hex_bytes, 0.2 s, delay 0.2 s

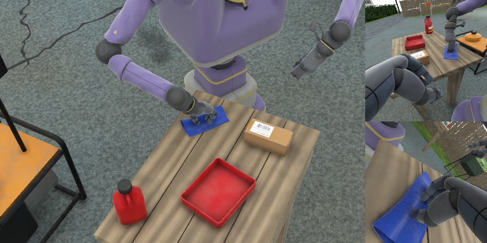R -7 1296 1124, 4 99 -10, 88 1 48, 26, tips 27 20 105, 26 61 106, 7 61 106. L 328 1173 1234, -44 86 26, 50 -1 87, 20, tips 27 -16 106, 26 -52 107, 7 -52 107. Camera 2112, -5 75 66, 100 6 0

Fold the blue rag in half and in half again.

7ED8127788008008009758008008008008008008008008008017FC801800800800C1C800800800800800800800800800
